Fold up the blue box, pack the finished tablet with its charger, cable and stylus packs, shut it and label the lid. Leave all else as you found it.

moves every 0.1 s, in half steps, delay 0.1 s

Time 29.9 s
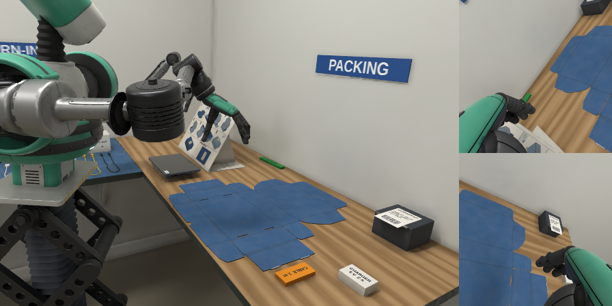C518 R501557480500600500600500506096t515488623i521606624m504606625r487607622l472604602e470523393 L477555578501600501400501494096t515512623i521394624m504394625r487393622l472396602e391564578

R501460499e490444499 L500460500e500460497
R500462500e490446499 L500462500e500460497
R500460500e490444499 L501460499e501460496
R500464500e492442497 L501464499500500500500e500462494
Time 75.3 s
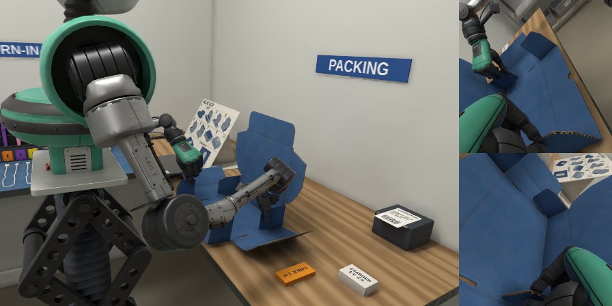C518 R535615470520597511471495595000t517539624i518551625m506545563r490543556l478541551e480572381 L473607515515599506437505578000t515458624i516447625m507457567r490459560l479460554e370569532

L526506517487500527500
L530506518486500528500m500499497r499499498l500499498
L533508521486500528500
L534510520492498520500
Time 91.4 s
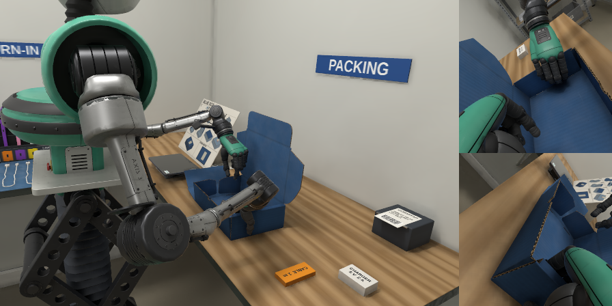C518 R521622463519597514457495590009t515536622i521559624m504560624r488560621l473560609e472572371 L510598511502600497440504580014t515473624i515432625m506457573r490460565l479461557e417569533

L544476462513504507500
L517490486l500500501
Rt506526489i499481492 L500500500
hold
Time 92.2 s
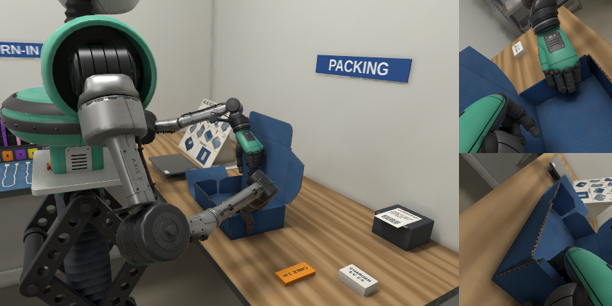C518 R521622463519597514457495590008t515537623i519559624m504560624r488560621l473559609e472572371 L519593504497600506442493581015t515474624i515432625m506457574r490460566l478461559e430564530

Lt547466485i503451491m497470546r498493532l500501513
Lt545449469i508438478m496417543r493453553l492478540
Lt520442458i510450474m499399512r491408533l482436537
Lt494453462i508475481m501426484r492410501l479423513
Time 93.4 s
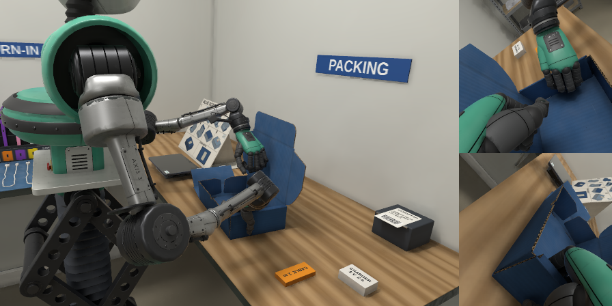C518 R521622463519597515458494590007t517537622i522559624m505559624r488558621l473558608e472572371 L519593504497600506442493581000t546423598i521458576m505458589r489456596l470447596e430564530

Lt497504501i500500497m500500493l503500486
Lt498503501m500499495r500499494l501499495
R499504499493500499500i501481491r501496499 Li500500499r500499495
R499504501482500493500e507504513 Lt499501500m500499498
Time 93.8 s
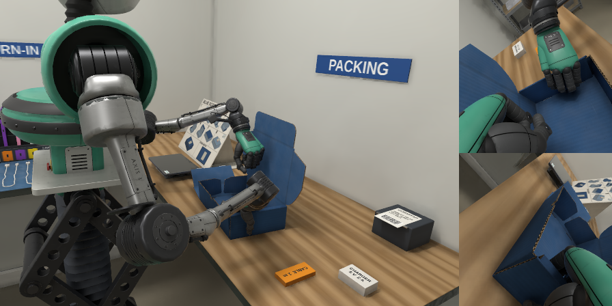C518 R521622463519597515457494590007t516537623i519559624m505559624r487558621l473558608e472572371 L519593504497600506442493581000t535433602i520458564m505461566r490463562l478463557e430564530

R497506503472500489500
R496506501469500486500t502527488i498480492m500491496r500496499l500502501
R497506500482502493500
R497504497504500504500
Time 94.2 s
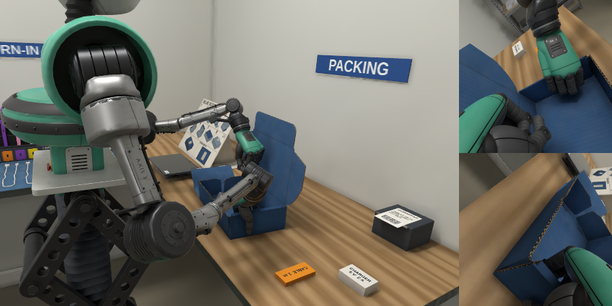C518 R521622463527596499458513590005t517537623i522558624m505557623r488556621l473557608e475573374 L519593504497600506442493581000t535435602i521458564m505460564r490463559l478462555e430564530

R499504496524500513500t502529487r500497499
R499504496530500515500
R499504496524500513500
hold
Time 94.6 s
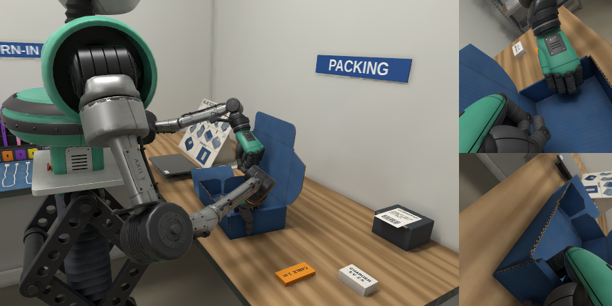C518 R521622463521597510458500591004t517537623i522556624m505556623r487555621l473559609e473573372 L520593503497600506442493581000t535434602i521458564m505460564r490463559l478462555e430564530

hold
hold
hold
R497504500501500501500t501523491i498485494m500494498 L521510459500502500500e520494486
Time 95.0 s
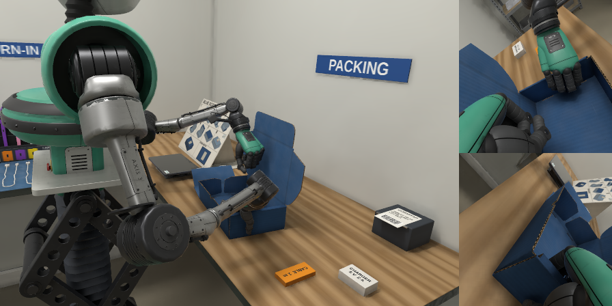C518 R521622463519597514457495590004t516538623i522556624m505556623r487556621l473559609e472573371 L519593504497600506442493581000t535435602i521458564m505460564r490463559l478462555e430564530

Rt500519493i498487495m500495499 L541520419500506500500e542482480
Rt500517494i498488495m500496499r501497499 L548526401500508500500e552478467
Rt500515495i499489495 L548528404500506500500
Rt500514496i499489496m500497499r501498499 L546534405501506499500
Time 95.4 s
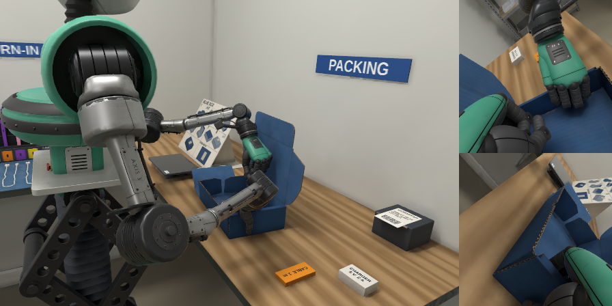C518 R520622463519597515457494590005t516537623i521557625m504556624r487556621l473559609e472573371 L526597491496600507445492583000t535435602i521458564m505460564r490463559l478462555e437561526

Rt500513496i499490496l499501500 L543542411
R501506499i499491496m500498499 L529552436499502499500e528488463
Rt500513495 L514556466e514490491
Rt500512496 L503548492e504494507
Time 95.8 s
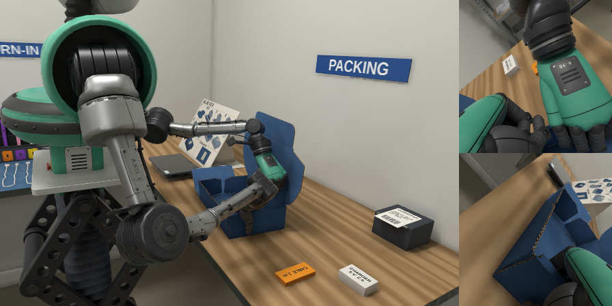C518 R520622463519597515457494590005t516537624i521557625m504557624r488556621l472560609e472572371 L534605474496600507447492585000t535435602i521458564m505460564r490463559l478462555e446558515

L500532503500500497500e499498507
R500508497i499491497r500498500 L499524507e496502507
R501510499 L496530510
R501510499 L496538513t498503503
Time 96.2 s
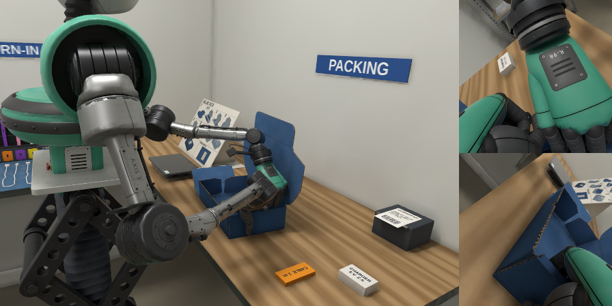C518 R520622463519597515457494590005t516536624i521557624m504557624r488556621l472560609e472572371 L534611473498600506447493585000t535432599i521458563m505460564r490463559l478462555e447557516

Rt500508498i500494498m500499500 L494542514
Rt500503499i500498499r500499500 L496542513t498506507
Rt500499500i500501500m500501500r500501500 Lt497507509
R504510499t501499500i500502500m500502500r500502500l500502500 Lt497508511
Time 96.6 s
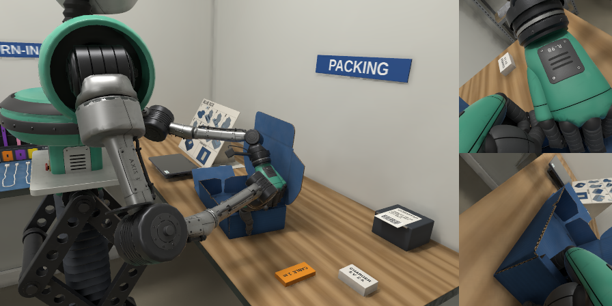C518 R520623463519597515457494590006t515536624i521556625m504557624r487556622l472560609e472573371 L534612474498600504447495585000t535430594i521458563m505460564r490463559l478462555e446558517

R504506499t501499500i500502500m500503500r500503500l500503500 Lt496509512
Rt501498500i500503500m500503500r500503500l500503500 Lt496510513
Rt500496500i500504500m500503500r500504500l500504500 Lt495510513
Rt500497500 L497536508t495511514
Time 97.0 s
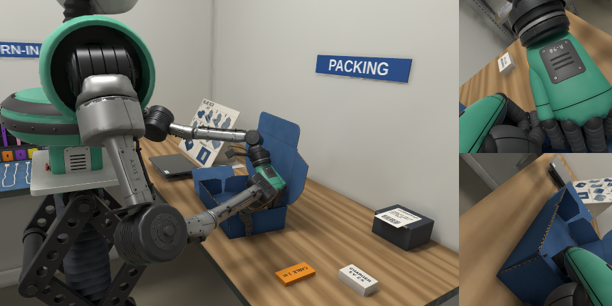C518 R520624463519597515457494590010t515534624i521559625m504560624r487559622l472563609e472573371 L534612474498600504447495585000t535430595i521458563m505460564r490463559l478462555e446558517

Rt500497500i500503500m500503500r500505500l500503500 Lt495512514
Rt500498500i500502501m500503501r500504500 Lt494513515
Ri500502501 Lt494513515
Rl500501500 L497540511499500499500t494514516
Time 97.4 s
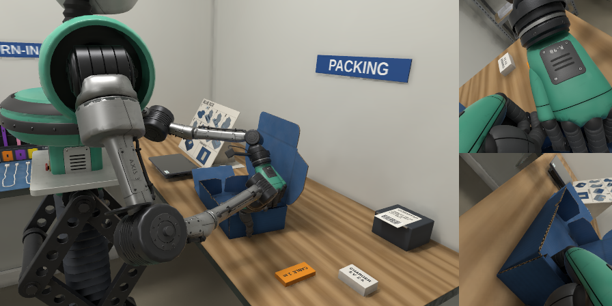C518 R520623463519597515457494590018t515530624i521563625m504563624r487564622l472566609e472573371 L534612473498600504447496585000t535431597i521458563m505460564r490463559l478462555e446558517

R506504500 L497540511494500494500t494514515
R504504501 L496542513491500492500t494515515
L496542513489498492500t493516515
Ri500501500 L496542513489498492500t493517516
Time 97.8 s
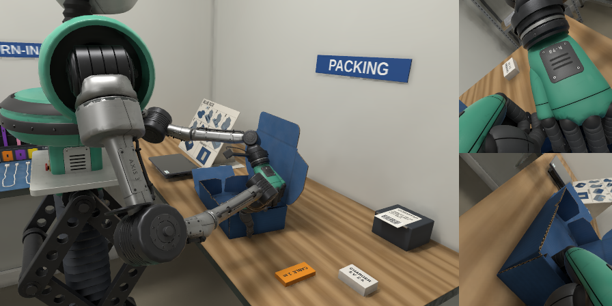C518 R520623463519597515457494590019t515530624i521564625m504564625r487565622l472567609e472573371 L534612473503600497448504585000t534431599i521458563m505460564r490463559l478462555e444560518

L496542513490500493500t493518516
L497540514490500493500t493519516
L496542516491500492500t493520516
L497540514496500493500t493520517
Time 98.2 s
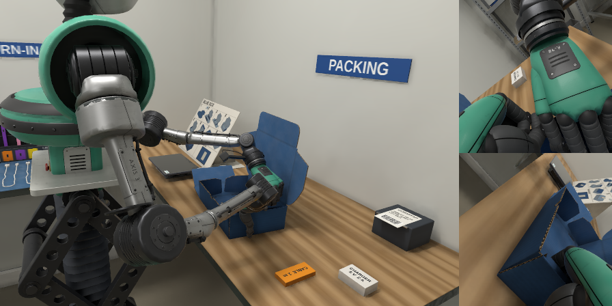C518 R520624463519597515457494590020t515530624i521564625m504564625r487565622l472567609e472573371 L534612473509598485448517584000t534431599i520458563m505460564r490463559l478462555e440563519

L497540514501500499500t493521517
hold
Lt493522518
Lt493523518
hold
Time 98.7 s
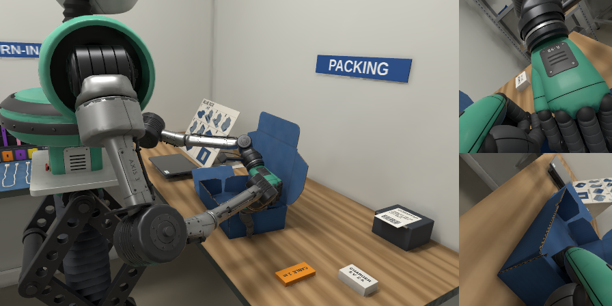C518 R520624462519597515457494590020t515530624i521564625m504564625r487565622l472567609e472573371 L534612472512597481449523583000t534431599i520458563m505460564r490463559l478462555e438564519

Rt500502500i500498500m500498500r500497500l500498500 L497534514508500503500t493524518
Rt500504500i500496500m500496500r500495500l500495500 L497510508518500510500t493525518
Ri500495500m500496500r500495500 L499480507528500517500
Rt500503500i500495500m500496500r500495500l500496500 L493452521533500518500t495523515
Rt500503500i500495500m500496500r500495500l500496500 L485434544530500515500t496518511
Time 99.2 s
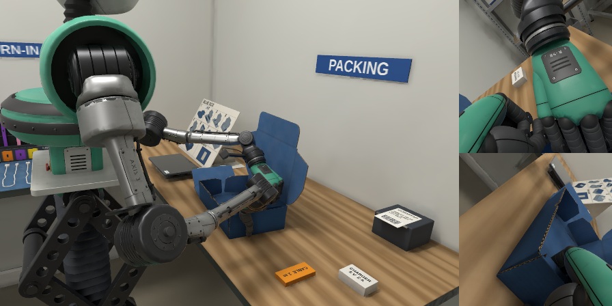C518 R520623463518597515457494590014t515533624i521562626m504561625r487560622l472563609e472573371 L534610473506599490448511584000t530441608i521458563m505460564r490463559l478462555e441562520

R503504500t500503500i500494500m500496500r500495500l500496500 L473436567520500511500t504496497
Rt500499500i500494499m500496500r500495500l501496500 L466454585513500507500t506485490
Ri500492499m500495500r500499500l501496500 L464474596t506483488
Ri500492499m500501500l500496500 L464484599t503488491
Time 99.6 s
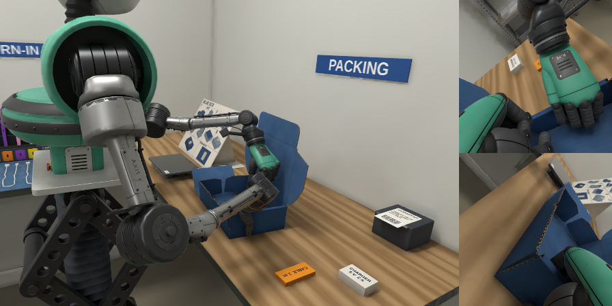C518 R520623463518597516457494590009t515534624i521558626m504557625r487555622l472558609e472573371 L529598486498600506447494585000t532449613i521458563m505460564r490463559l478462555e440557528

R503504497t500501500i500496500m500500499r500499499l500495500 L459490601500500503500t501492493
Rt500508498i499497498m500498499 L459490601
Rt501514496i499493496m500496499r500498499 L458490602
Rt501518494i499491495m500495498l501499500 L458490602
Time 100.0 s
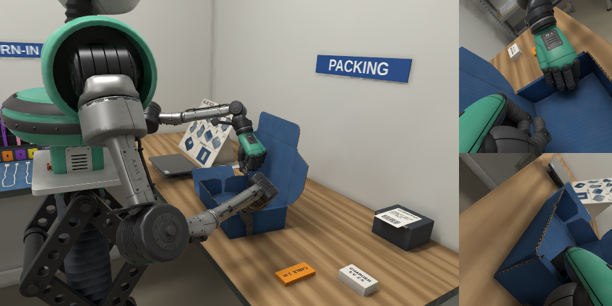C518 R520623463518597515457494590007t515533624i521555626m504555625r487554621l472553609e472573371 L521595507498600507447493584000t534436603i521458563m505460564r490463559l478462555e431557539

Rr501498499 L459490598496500499500
L457492589490502496500
L454494572482502490500
Ri499491497l500498499 L452496557473502485500
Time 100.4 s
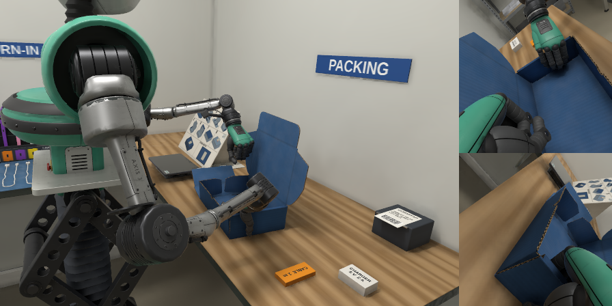C518 R520623463519597515457494590005t515535624i521555625m504554625r488554621l472554609e472573371 L512593527499600503447497585000t534436602i521458563m505460564r490463559l478462555e420555548

L452500548469502483500
L452500545469502483500
L455500545467502482500
L455498545467502482500
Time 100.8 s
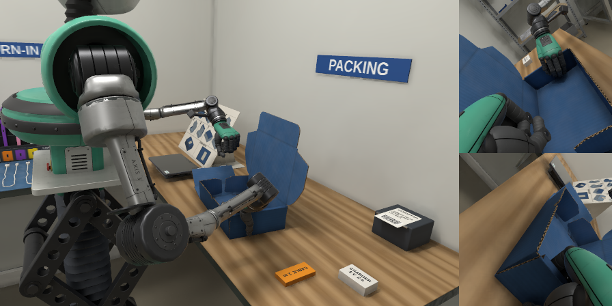C518 R520623463519597515457494590004t515535624i521554625m504554625r488554621l472553609e472573371 L502593537511598483450520584000t534436602i521458563m505460564r490463559l478462555e407557551

L454500547467502482500
L452500545467502482500e470502499
L452500545467502482500
L458500543470502485500
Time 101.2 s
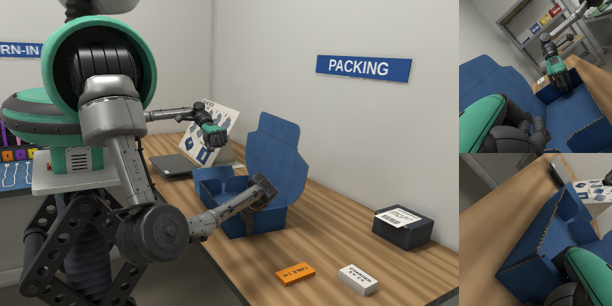C518 R520623463518597515457494590004t515535624i521555625m504554625r488554621l472553609e472573371 L493592546524589461455546577000t534436602i521458563m505460564r490463559l478462555e399559550

L475502526482502490500
L492502509
L500500500499500501500
L501500499
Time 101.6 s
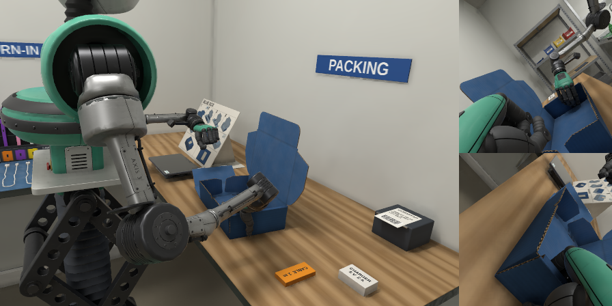C518 R520623463518597515457494590004t515535624i520554625m504554625r488554621l472553609e472572371 L487591552531580449461560570000t534436602i521458563m505460564r490463559l478462555e398559550

Lt500499500i500500501
Lt499505505i499506511m500501504r500500501
Lt497520516i500501538m500499525r500504510l501503505
Rt502516495i500492497m501495498r500499500l502498500 Lt494550523i501472558m499474552r499490545l501503526
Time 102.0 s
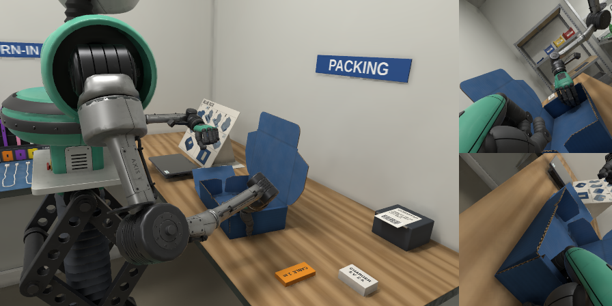C518 R520623463518597515457494590004t515535624i520554625m504554625r488554621l472553609e472572371 L487591552531580448460560569000t534439605i520462570m505461567r490463560l478462555e398559550

Lt486559517i504436549m499441554r497453561l498480549
Lt487551505i502441524m499444533r498429547l493440544
Lt488532497i500462500r499441517l493433520
Lt492515496i498486496m500483499l498459499
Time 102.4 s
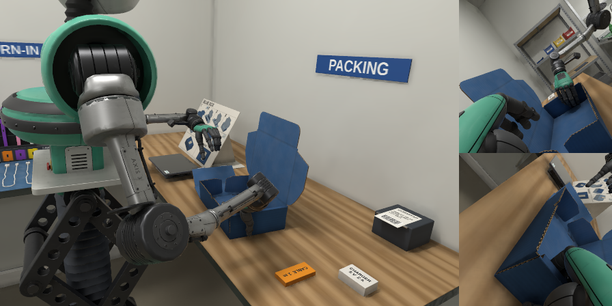C518 R520623463519597515457494590004t516535624i521555625m505554625r488554621l473553610e472572371 L487591551530580448460560569082t521502626i523403627m504407626r488410624l474426610e398559550

Lm500489499r500491498l500485494
Ll500494497
Ri500493498r500498499l500497499 Li500497499l499494497
Ll499495497
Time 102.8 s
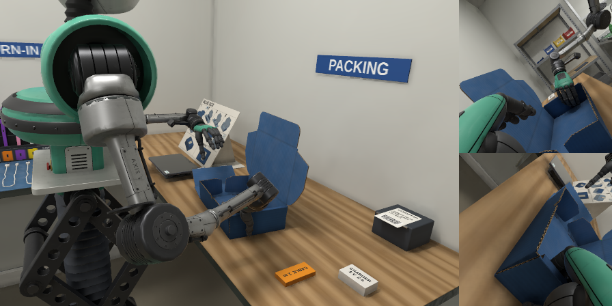C518 R520623463519597515457494590004t516535624i521555625m505554625r488554621l473553610e472572371 L487591551530580448460560569096t515512623i521397625m504394625r488394622l473399604e398559550

hold
hold
hold
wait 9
R500504497i499495498r500499500l502497499 L497500497 B501501499
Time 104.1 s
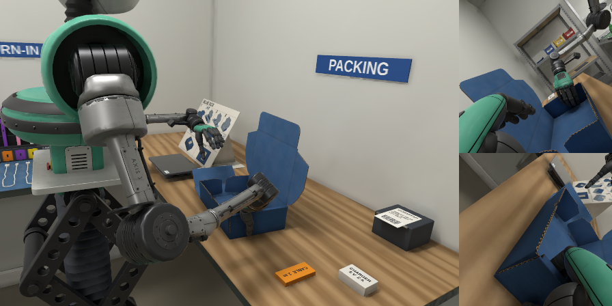C518 R520623463519597515457494590004t516535624i522554626m505554625r488554621l472553609e472572371 L487591551530580448460560569096t515512623i521396625m504394625r488394622l473398604e398559550

R500504494500500500500 L494500494500498500500 B502503497
R499504493500498500500 L491500492 B503506494
R499504490 L487500490500496500500 B504509492
R497504489500498500500 L484500487500496500500 B506511490
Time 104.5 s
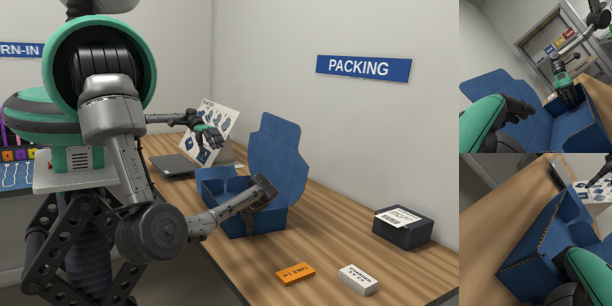C518 R520623463519597515457494590004t516535624i521555626m505554625r487554622l473552609e471572372 L487591551530580449460560569096t515512623i521396625m504394625r488394622l473398604e397560551

R497504489500496500500 L483500486500496500500 B507512489
R497504489500496500500 L483500483500496500500 B507513488
R497504489500496500500 L482500482500494500500 B507513488
R496504487500496500500 L482500482 B508513487
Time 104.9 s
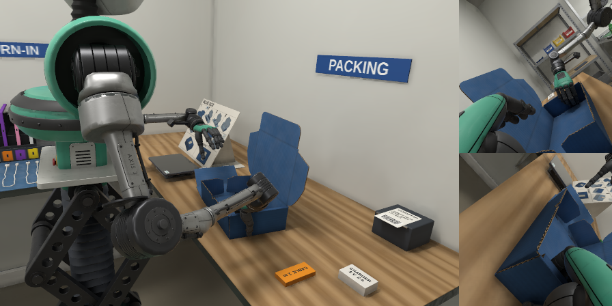C518 R520623463519597515458494590004t516535624i521555626m505554625r487554622l473552609e469571374 L487591551530580449460559570096t515512623i521396625m504394625r488394622l473398603e394561556

R496504490500496500500 L483500483499496499500 B507512488
R497504492499496501500 L486500486 B506511490
R499504493 L487500487499496501500 B505508492
R499504493501498501500 L493500490 B504506494
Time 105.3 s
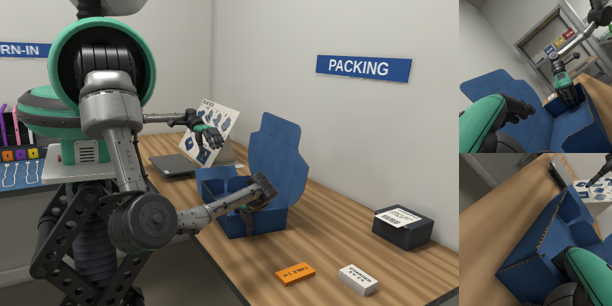C518 R520623463519597514457495590005t516535624i521555626m505554625r488554621l473552609e466571376 L487591552531580448460560569096t515512623i521396625m504394625r488394622l473398603e391561562

L497500494 B502504497
hold
Rr500498499l500498499
hold
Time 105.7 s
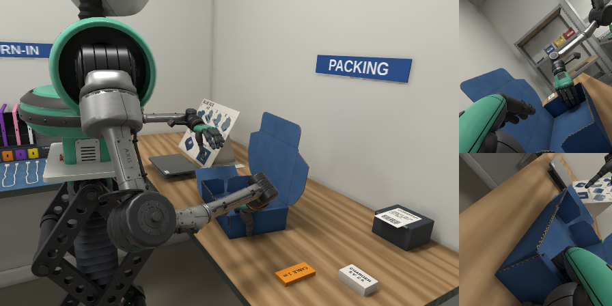C518 R520623463518597515457494590004t516535624i521555626m505554625r488554621l473552609e466570377 L487592552530580448460560569096t515512623i521396625m504394625r488394622l473398603e390561564

hold
R500500500500500500500
hold
hold
hold
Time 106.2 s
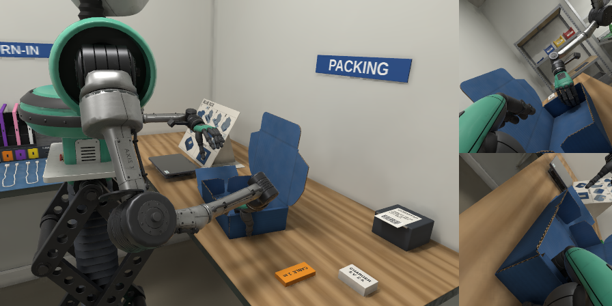C518 R520623463518597515457494590005t516535624i521555626m505554625r487553621l472552609e466570377 L487592552530580448460560569096t515512623i521396625m504394625r488394622l472397603e390561564

hold
hold
Rt500516494i500493497m500495497r500499500
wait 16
Ri499494498r501498499l501497499
hold
hold
hold
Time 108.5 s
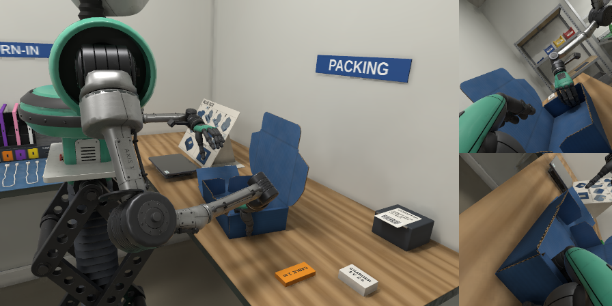C518 R520623463518597515457494590004t516535624i521555625m504554624r488553621l472551609e466570377 L487592552530580448460560569096t515512623i521396625m504394625r488394622l472397603e390561563

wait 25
Rt499516495i500493498l502498499
Rt499518493i500492497m500494497 Lt500494501i500502500m500502500r500502500l500502501
Rt501529487i499486494m500491495r500497499l502497499 L503498511500502500500t500488501i500507500m500508500r500507500l500506503
Rt503535482i498482492m500489494r500496498 L504496527t500484501i500511500m500513500r500512500l500510505
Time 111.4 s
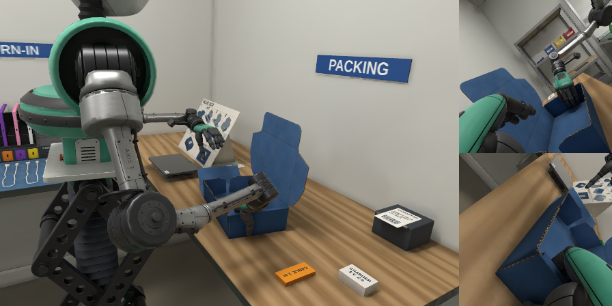C518 R520623463518597515457494590004t516535624i522555626m504554624r488553621l473551609e466570377 L487592552530580448460560569096t515508624i521398626m504395625r488395622l473399604e390561563

Rt502532484i498485493m501490495 L506496537501504501500t500486500i500509499m500513500r500512500l500511504
Rt503536481i498482492m501489494 L504496538501504501500t500487500i500510499m500512500r500512500l500512502
Ri499481492 L504498538501504501500t500486500i500513500m500512500r500512500l500511501
Rt502535482i500479491 L504502535500504500500t500486500i500514500m500512500r500512500l500512500
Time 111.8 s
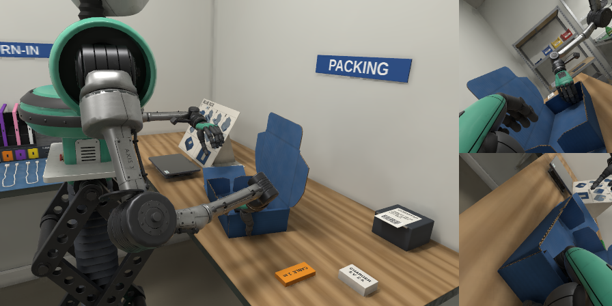C518 R520623463518597515457494590003t516537623i518556625m503553624r487552621l473550609e466570377 L488591559529580448461559571063t515490624i521412625m504411625r488411622l473415609e395560565

Ri502477489l500498499 L503512542500504500500t500488500i500513500m500512500r500512500l500512500
Rt501529486i500480491m502490495r500499500 L499526552t500491500i500512500m500512500r500512500l500512500
Rt499527487i499482492l499500500 L493544552501502501500t500492500i500511500m500512500r500512500l500505500
Rt498531485i496484494l499500500 L492562542t500501500i500501500m500502500r500506500
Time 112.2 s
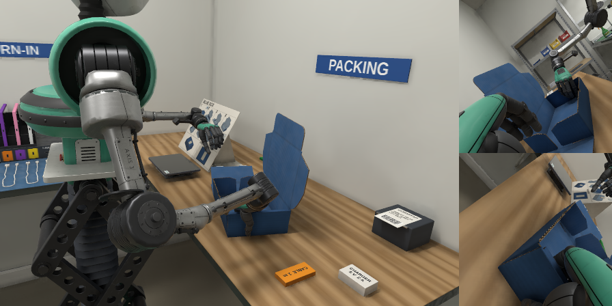C518 R521623463518597515458494590002t521536624i527555626m503552624r488550620l473548608e466570377 L488595569527580447463560571033t515476624i521429625m504427625r488426622l473430609e402558567

Rt496536481i493483492r501498499l500501501 L494584523t501489497i500505499m500503499r500506500l500502500
Rt497535482i497480491m502490495r501497499l502500500 L499600499t500504500i500497500m500498500r500498500l500496500
Rt498534482i498479490 L503586463t500509500i500493500m500494500r500492500l500491500
Ri498478490 L505556432503500500500i500491501
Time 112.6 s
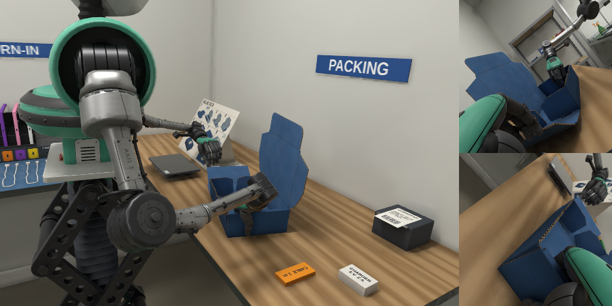C518 R520623463518597515457494590002t517538623i518556626m502553625r488551621l473549609e466570377 L487613571527580447463560571027t515473623i521431625m504430625r488431622l473428609e411559565

Rt499533483i503477489m503489494 L510512419e452528480
R500500500i501478490r500496498 L514478418m500497501e448518487
Rt497533483i498479491 L521464419499500499500
Rt497532484i499480491 L524468422496500499500t500501501
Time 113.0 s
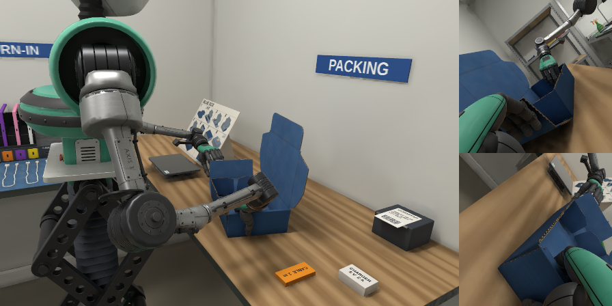C518 R520623463519597515457494590002t518537624i520556626m506553625r488551621l474549608e466570377 L490614556527581448463559572043t515482624i521424626m504424625r488423622l473421609e405564561

Rt496532484m499489494l499500500 L525472424487500493500
Rt495534482i496481492r501497499l499501500 L524472425476500487500
Ri494484493 L521476436469500483500i501496500
Rt494536481i493485493 L520480449467500485500i501496500
